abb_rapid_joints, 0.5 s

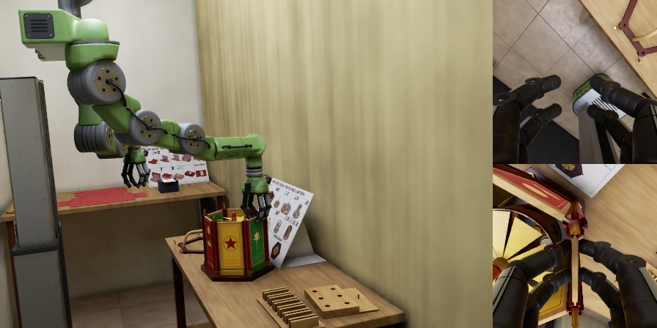R joints -29 42 20 23 148 103 -129, 586 83 205, 0 0 -100, 58 -82 0, 2, tips 18 -9 147, 18 10 147, -18 9 147, -18 -10 146. L joints 70 -17 80 44 129 136 -167, 222 592 287, -1 0 -100, 71 -71 0, 30, tips 18 23 147, 18 -23 147, -18 -23 147, -18 23 147. Torso joints 846. Base. Camera 54 -1531 642, 30 94 -14, 95 -31 -6
T_ROB_R: MoveAbsJ [-28.9,41.7,20.1,23.4,147.9,103.0,-128.7], vmax, fine, tool0;
T_ROB_R: g_MoveTo 2.2;
T_ROB_R: Set_thumb [18.3,-8.5,147.0];
T_ROB_R: Set_index [18.4,9.6,146.8];
T_ROB_R: Set_middle [-18.4,8.8,147.2];
T_ROB_R: Set_ring [-18.4,-9.5,145.9];
T_ROB_L: MoveAbsJ [70.2,-17.4,79.9,44.3,128.5,136.3,-166.7], vmax, fine, tool0;
T_ROB_L: g_MoveTo 30.0;
T_ROB_L: Set_thumb [18.4,23.1,146.9];
T_ROB_L: Set_index [18.4,-22.8,146.6];
T_ROB_L: Set_middle [-18.4,-22.8,146.6];
T_ROB_L: Set_ring [-18.4,22.8,146.6];
Set_torso [846.3];
Set_base [0.0,0.0,0.0];

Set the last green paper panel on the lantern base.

T_ROB_R: MoveAbsJ [-29.0,42.5,19.0,23.1,148.4,102.1,-128.2], vmax, fine, tool0;
T_ROB_R: g_MoveTo 0.0;
T_ROB_R: Set_thumb [17.8,-6.5,146.0];
T_ROB_R: Set_index [18.4,6.2,145.7];
T_ROB_R: Set_middle [-18.4,5.8,146.2];
T_ROB_R: Set_ring [-18.4,-6.5,144.8];
T_ROB_L: MoveAbsJ [68.3,-17.1,78.4,44.7,129.7,134.9,-166.2], vmax, fine, tool0;
T_ROB_L: g_MoveTo 30.1;
T_ROB_L: Set_thumb [18.4,23.0,147.1];
T_ROB_L: Set_index [18.4,-23.2,146.3];
T_ROB_L: Set_middle [-18.4,-23.2,146.3];
T_ROB_L: Set_ring [-18.4,23.2,146.3];
Set_base [0.2,0.0,0.0];
